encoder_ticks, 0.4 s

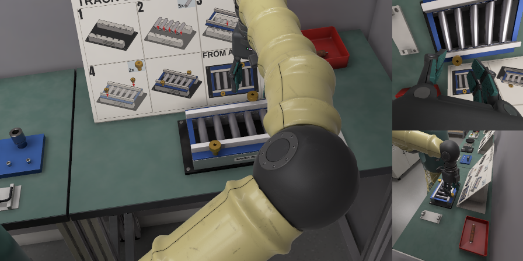R joints 125 18 62 86 125 80 24, 780 28 959, 0 0 -100, -54 84 1, 58. Torso joints 430. Camera 219 -543 1700, 38 55 -74, 77 -63 -7
3476,2253,2756,3025,3476,2953,2318,58,430

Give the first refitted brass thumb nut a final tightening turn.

3510,2278,2786,3061,3484,2991,2249,81,429
